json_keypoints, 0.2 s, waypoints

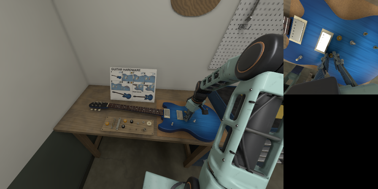R 499 -54 72, 0 1 -100, 70 -72 -1, 16. Base. Head 15 42. Camera 1 157 687, 72 19 -67, 26 -97 0
{"arm": {"points": [499.8, -55.5, 192.1, 486.5, -41.3, 72.3, 511.9, -67.4, 71.9]}, "base": [0.0, 0.0, 0.000], "head": [0.262, 0.733]}

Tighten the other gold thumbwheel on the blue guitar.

{"arm": {"points": [499.7, -55.2, 191.1, 494.3, -40.6, 71.1, 504.4, -69.6, 71.1]}, "base": [-0.2, -0.1, 0.000]}
